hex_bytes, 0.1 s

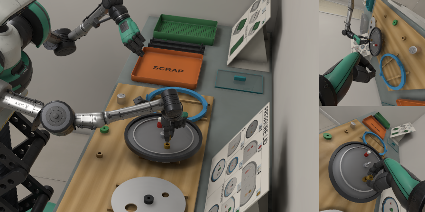R 91 1032 1404, 0 100 -1, 19 1 98, 13, tips 15 32 124, 24 59 126, 6 59 125, -11 43 56, -22 42 51. L -13 933 1783, 64 77 2, -3 0 100, 0, tips 12 -41 123, 17 -49 125, 7 -45 63, -10 -43 56, -22 -42 51. Base. Camera 1149, 3 55 84, 100 -6 0

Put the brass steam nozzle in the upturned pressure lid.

800800800800800800FF3800800800800800800800800800800800800800800800800800800800800800FFF800800800800800800800800800800800800800800800800800800
